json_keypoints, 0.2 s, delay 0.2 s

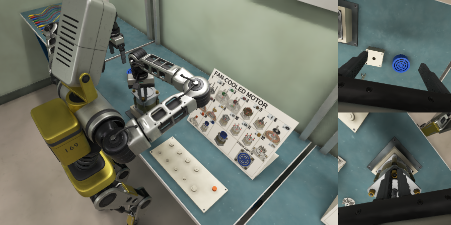R 297 31 181, 0 0 -100, -85 53 0, 12. L 352 334 226, 0 -1 -100, 0 100 -1, 110. Base. Camera -79 -614 863, 43 53 -73, 77 -64 0
{"right": {"points": [296.9, 30.3, 301.0, 310.7, 22.3, 181.0, 283.2, 39.5, 181.1]}, "left": {"points": [351.7, 334.2, 346.1, 352.0, 398.6, 225.7, 351.8, 268.6, 226.4]}, "base": [0.0, 0.0, 0.000]}

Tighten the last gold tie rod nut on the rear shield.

{"right": {"points": [296.6, 30.3, 300.9, 304.6, 19.5, 180.8, 289.0, 42.1, 180.9]}, "left": {"points": [351.5, 334.4, 345.9, 351.8, 398.8, 225.5, 351.7, 268.8, 226.2]}, "base": [-0.1, 0.0, 0.000]}
